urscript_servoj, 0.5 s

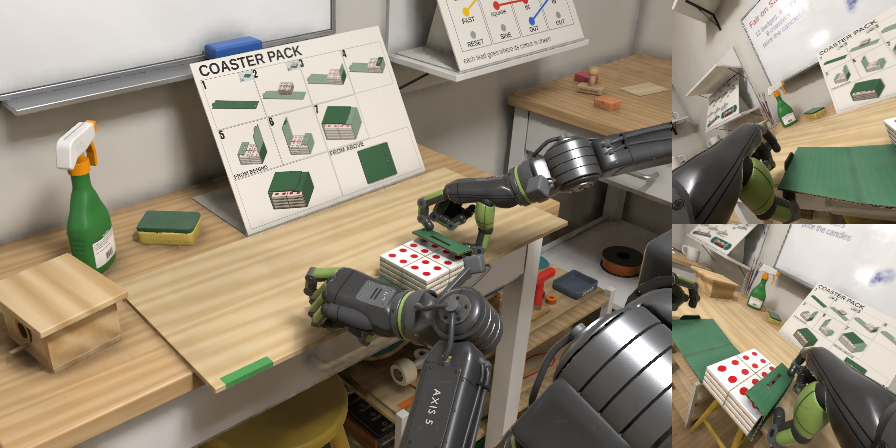R joints 87 51 -95 117 39 -40 71, 515 -79 49, 22 33 -92, 87 35 33, 31, tips 16 15 107, 16 79 107, 6 44 74, -10 40 66, -21 39 60. L joints 20 24 -41 131 -32 -89 68, 487 163 34, 64 4 -77, -69 -42 -59, 31, tips 15 -15 107, 16 -79 108, 6 -43 74, -10 -40 66, -22 -39 60. Torso joints 280. Base. Camera -166 672 615, 69 -55 -47, -62 -78 0
servoj([1.5113, 0.8861, -1.6632, 2.0479, 0.6854, -0.7036, 1.2340]) # right
rq_move(173) # right
set_thumb([0.016, 0.015, 0.107]) # right
set_index([0.016, 0.079, 0.107]) # right
set_middle([0.006, 0.044, 0.074]) # right
set_ring([-0.010, 0.040, 0.066]) # right
set_little([-0.021, 0.039, 0.060]) # right
servoj([0.3427, 0.4225, -0.7105, 2.2935, -0.5629, -1.5526, 1.1862]) # left
rq_move(174) # left
set_thumb([0.015, -0.015, 0.107]) # left
set_index([0.016, -0.079, 0.108]) # left
set_middle([0.006, -0.043, 0.074]) # left
set_ring([-0.010, -0.040, 0.066]) # left
set_little([-0.022, -0.039, 0.060]) # left
set_torso([0.280])
set_base([0.000, 0.000, 0.0000])

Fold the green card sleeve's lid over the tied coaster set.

servoj([1.5051, 0.8834, -1.6672, 2.0424, 0.6828, -0.7062, 1.2359]) # right
rq_move(171) # right
set_index([0.015, 0.080, 0.109]) # right
set_middle([0.006, 0.044, 0.073]) # right
set_ring([-0.010, 0.040, 0.065]) # right
servoj([0.6138, 0.3004, -0.6550, 2.3252, -0.2337, -1.6837, 0.9414]) # left
rq_move(175) # left
set_thumb([0.016, -0.015, 0.107]) # left
set_ring([-0.009, -0.040, 0.066]) # left
set_little([-0.021, -0.039, 0.060]) # left
set_torso([0.281])
set_base([0.000, 0.000, 0.0004])
